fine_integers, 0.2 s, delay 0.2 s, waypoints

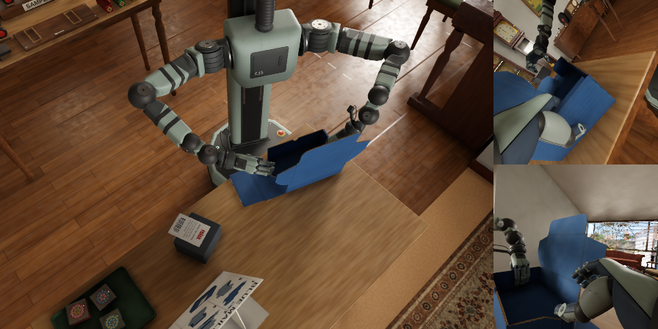R 480 -117 894, -12 82 -55, 82 40 41, 49, tips 12 9 105, 18 71 105, 4 71 105, -11 71 102. L 444 158 808, 2 -6 -100, -14 99 -6, 3, tips 13 -35 102, 17 -51 104, 4 -52 104, -10 -52 101. Base. Camera 1161 -399 2017, -52 16 -84, 28 96 1
47994,-11711,89440,-10373,-21381,-10524,4928,1235,880,10466,1775,7063,10510,353,7073,10497,-1053,7112,10218,44398,15785,80769,-2258,31213,-953,311,1341,-3546,10185,1723,-5073,10433,375,-5161,10391,-990,-5235,10078,0,0,0

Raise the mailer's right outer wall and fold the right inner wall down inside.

48676,-12950,87940,-13355,-21172,-8250,6301,1239,141,10460,1774,7701,10505,354,7723,10497,-1052,7752,10213,44329,15799,80180,-2341,31271,-727,0,1742,-6345,8585,1666,-3069,9507,377,-4227,9927,-990,-4634,9777,5,11,-3
